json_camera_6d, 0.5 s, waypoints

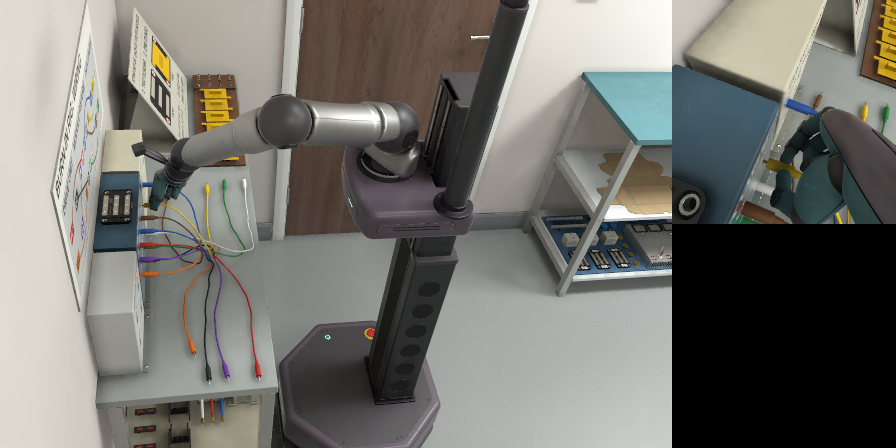R -456 -42 1684, -44 83 35, -20 -47 86, 1, tips 16 35 107, 18 55 109, 6 45 63, -10 43 56, -22 41 51. Base. Camera 1295, 11 -72 -68
{"arm": {"position": [-0.456, -0.042, 1.684], "rotation": [-0.876, -0.306, -0.373, -0.200, -0.472, 0.858], "gripper": 0.001, "thumb": [0.016, 0.035, 0.107], "index": [0.018, 0.055, 0.109], "middle": [0.006, 0.045, 0.063], "ring": [-0.010, 0.043, 0.056], "little": [-0.022, 0.041, 0.051]}, "base": [0.000, 0.000, 0.000]}

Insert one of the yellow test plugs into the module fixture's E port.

{"arm": {"position": [-0.464, -0.041, 1.679], "rotation": [-0.874, -0.306, -0.377, -0.204, -0.473, 0.857], "gripper": 0.000, "thumb": [0.021, 0.055, 0.094], "index": [0.023, 0.034, 0.093], "middle": [0.006, 0.045, 0.062], "ring": [-0.010, 0.043, 0.056], "little": [-0.022, 0.041, 0.052]}, "base": [0.000, 0.000, 0.000]}
